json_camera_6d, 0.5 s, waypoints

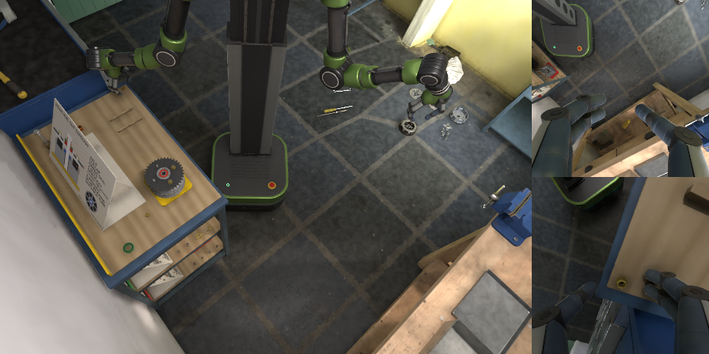R -663 -425 1615, -7 45 89, -40 81 -44, 66, tips 0 -42 146, 12 42 147, -12 40 147. L 555 -219 1248, -7 45 89, 100 5 5, 40, tips 0 29 145, 12 -28 147, -12 -28 146. Base. Camera 2176, 7 -44 -89
{"right": {"position": [-0.663, -0.425, 1.615], "rotation": [0.914, 0.386, -0.120, -0.398, 0.807, -0.435], "gripper": 0.066, "thumb": [0.000, -0.042, 0.146], "index": [0.012, 0.042, 0.147], "middle": [-0.012, 0.040, 0.147]}, "left": {"position": [0.555, -0.219, 1.248], "rotation": [0.023, -0.893, 0.449, 0.997, 0.053, 0.055], "gripper": 0.040, "thumb": [0.000, 0.029, 0.145], "index": [0.012, -0.028, 0.147], "middle": [-0.012, -0.028, 0.146]}, "base": [0.000, 0.000, 0.000]}

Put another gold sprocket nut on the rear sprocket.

{"right": {"position": [-0.662, -0.426, 1.615], "rotation": [0.916, 0.384, -0.120, -0.395, 0.806, -0.441], "gripper": 0.024, "thumb": [0.000, -0.019, 0.146], "index": [0.012, 0.020, 0.147], "middle": [-0.012, 0.018, 0.147]}, "left": {"position": [0.556, -0.219, 1.248], "rotation": [0.023, -0.894, 0.448, 0.997, 0.054, 0.055], "gripper": 0.040, "thumb": [0.000, 0.029, 0.145], "index": [0.012, -0.028, 0.147], "middle": [-0.012, -0.028, 0.146]}, "base": [0.000, 0.000, 0.000]}
